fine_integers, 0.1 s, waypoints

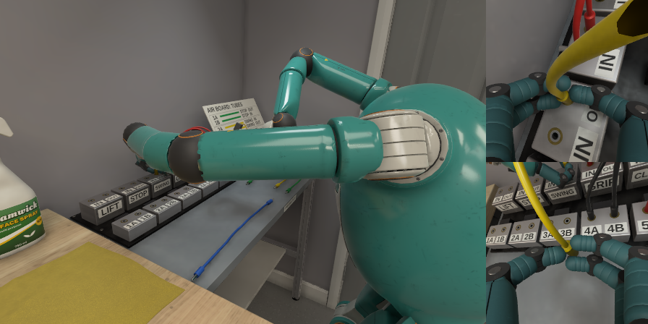R 499 75 973, 76 28 -59, 10 -94 -31, 1, tips 0 -9 130, 12 11 132, -12 5 129. L 725 101 919, 38 -61 -70, -93 -26 -27, 2, tips 0 11 128, 12 -5 127, -12 -13 130. Base. Camera 59 721 1262, 45 -83 -33, -87 -49 3
49863,7517,97302,-25395,605,-11960,76,0,-948,12969,1152,1134,13173,-1151,543,12936,72490,10059,91915,20533,-17389,10833,217,0,1050,12786,1151,-468,12733,-1151,-1286,12951,0,0,0

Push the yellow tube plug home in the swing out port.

49936,7563,97365,-25388,597,-11976,0,0,-36,12357,1151,-942,11471,-1151,1143,13415,72402,10277,92533,20545,-17301,10766,1938,0,1907,12997,1151,-1821,13114,-1151,-1717,13093,1,27,-1
